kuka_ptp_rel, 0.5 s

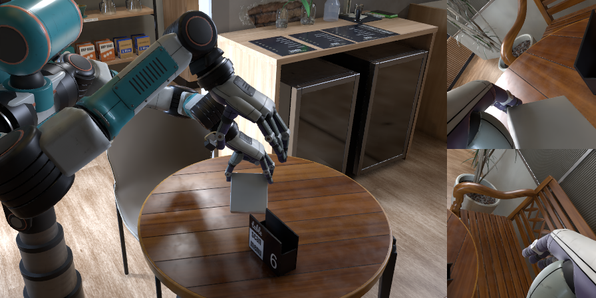R joints 113 37 -76 95 -107 93 -125, 601 -119 1124, 0 0 -100, 100 0 0, 93, tips 15 -10 122, 21 103 119, 4 105 123, -13 105 119, -28 101 98. L joints 61 44 -54 119 34 -99 62, 547 180 863, -1 8 -100, -98 -17 0, 93, tips 14 6 122, 24 -103 119, 6 -100 124, -8 -29 65, -17 -31 57. Torso joints 305. Camera 718 -816 1505, -21 85 -48, 97 23 0

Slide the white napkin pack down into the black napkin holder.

L: PTP_REL {A1 5.34, A2 -1.42, A3 -7.60, A4 -0.30, A5 -3.81, A6 -2.17, A7 -15.25}
L: GRIP(78.4)
L: SET_thumb({thumb_x 0.4, thumb_y -1.0, thumb_z 0.0})
L: SET_ring({ring_x 0.1, ring_y 0.1, ring_z -0.9})
L: SET_little({little_x 0.4, little_y -0.6, little_z -1.1})
